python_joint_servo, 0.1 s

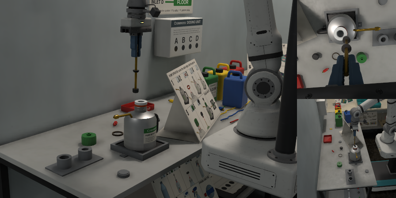R joints -21 6 106 0 68 21, 466 155 1120, 0 0 -100, 0 100 0, 7. Torso joints 480. Base. Camera -383 1139 1309, 60 -75 -26, -78 -63 2
arm.servo_j([-0.363, 0.096, 1.854, 0.003, 1.187, 0.362])
arm.gripper.move(0.007)
torso.move(0.480)
base.move(0.000, 0.000, 0.000)

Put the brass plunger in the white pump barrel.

arm.servo_j([-0.331, 0.070, 1.901, -0.002, 1.171, 0.332])
arm.gripper.move(0.000)
